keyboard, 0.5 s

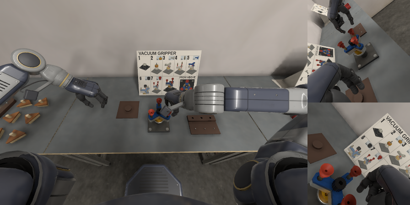R 77 398 270, 0 100 4, -38 -4 92, 26, tips 15 18 124, 15 76 125, 6 43 73, -10 42 63, -22 39 58. L -262 380 282, 0 100 0, -100 0 -9, 35, tips 16 -22 125, 24 -72 126, 7 -72 125, -10 -40 66, -21 -39 60. Base. Head 0 52. Camera 581, 0 79 61, 100 0 0

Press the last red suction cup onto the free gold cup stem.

R> d99 r51 s12 k1 ring 0 -1 1
